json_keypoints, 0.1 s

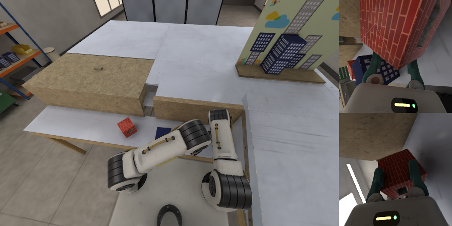R 452 -131 85, 51 84 -17, -11 -14 -98, 55. L 371 -34 87, 64 36 -68, -48 -51 -72, 55. Camera 15 8 857, 58 9 -81, 15 -99 0
{"right": {"points": [390.6, -231.9, 105.9, 456.0, -125.7, 122.1, 447.6, -136.0, 47.9]}, "left": {"points": [293.8, -76.9, 168.1, 352.9, -53.1, 59.7, 388.7, -15.0, 113.5]}}

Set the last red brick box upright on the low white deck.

{"right": {"points": [388.7, -226.9, 86.7, 453.6, -120.3, 101.9, 444.0, -130.3, 28.2]}, "left": {"points": [296.4, -80.8, 149.2, 356.4, -58.7, 40.9, 392.1, -20.3, 94.6]}}
